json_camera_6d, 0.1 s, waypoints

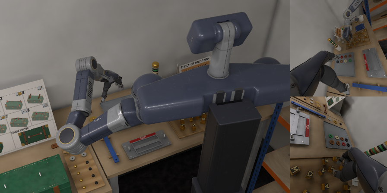R 158 37 1882, -1 75 66, -98 -15 16, 10, tips 15 29 124, 15 64 125, 6 43 74, -10 40 66, -22 39 60. L -145 -16 1594, 0 75 66, -62 52 -59, 96, tips 15 12 123, 21 -106 124, 4 -106 125, -13 -107 122, -28 -104 102. Base. Camera 2147, 0 -75 -66
{"right": {"position": [0.158, 0.037, 1.882], "rotation": [-0.215, 0.642, -0.736, -0.977, -0.148, 0.157], "gripper": 0.010, "thumb": [0.015, 0.029, 0.124], "index": [0.015, 0.064, 0.125], "middle": [0.006, 0.043, 0.074], "ring": [-0.010, 0.040, 0.066], "little": [-0.022, 0.039, 0.060]}, "left": {"position": [-0.145, -0.016, 1.594], "rotation": [0.787, 0.407, -0.464, -0.617, 0.516, -0.594], "gripper": 0.096, "thumb": [0.015, 0.012, 0.123], "index": [0.021, -0.106, 0.124], "middle": [0.004, -0.106, 0.125], "ring": [-0.013, -0.107, 0.122], "little": [-0.028, -0.104, 0.102]}, "base": [0.000, 0.000, 0.000]}

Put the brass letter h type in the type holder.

{"right": {"position": [0.158, 0.037, 1.882], "rotation": [-0.227, 0.638, -0.736, -0.974, -0.159, 0.163], "gripper": 0.010, "thumb": [0.015, 0.029, 0.124], "index": [0.015, 0.065, 0.125], "middle": [0.006, 0.043, 0.075], "ring": [-0.010, 0.040, 0.065], "little": [-0.021, 0.039, 0.060]}, "left": {"position": [-0.145, -0.017, 1.593], "rotation": [0.787, 0.407, -0.464, -0.617, 0.517, -0.594], "gripper": 0.096, "thumb": [0.015, 0.012, 0.123], "index": [0.021, -0.106, 0.124], "middle": [0.004, -0.106, 0.125], "ring": [-0.013, -0.107, 0.122], "little": [-0.028, -0.104, 0.102]}, "base": [0.000, 0.000, 0.000]}
